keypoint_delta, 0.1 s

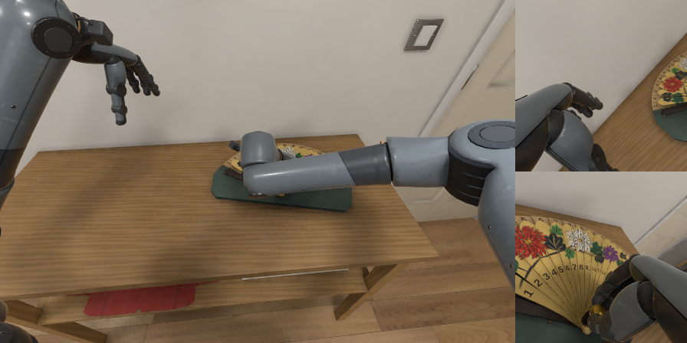R 67 498 452, 1 100 3, 73 -2 69, 9, tips 18 32 123, 25 60 124, 6 57 124, -13 40 59. L -248 230 426, 0 100 0, -14 0 -99, 96, tips 17 13 122, 29 -106 123, 6 -107 125, -18 -107 121. Base. Head 8 45. Camera 576, 0 71 70, 100 0 0

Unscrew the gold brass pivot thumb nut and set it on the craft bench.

R501500499509500504490501496t502526490i499487495m500487494r500501498 L500500499500500501500500501 B500500500
